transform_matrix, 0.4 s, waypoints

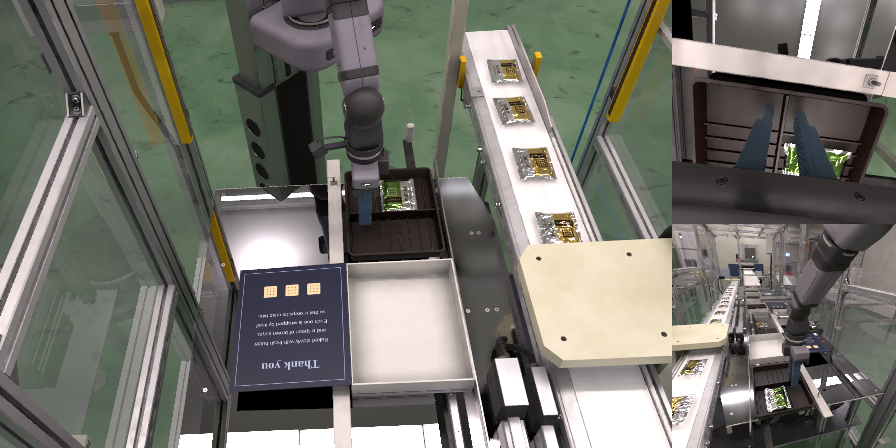R 430 -239 775, 0 1 -100, -71 71 1, 26. Camera 950 -816 1671, -46 44 -77, 72 69 -4
matrix: -0.707 -0.707 -0.003 0.430 -0.707 0.707 0.005 -0.239 -0.002 0.006 -1.000 0.775; gripper: 0.026

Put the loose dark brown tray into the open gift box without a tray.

matrix: -0.707 -0.707 0.000 0.430 -0.707 0.707 0.004 -0.240 -0.002 0.003 -1.000 0.774; gripper: 0.000
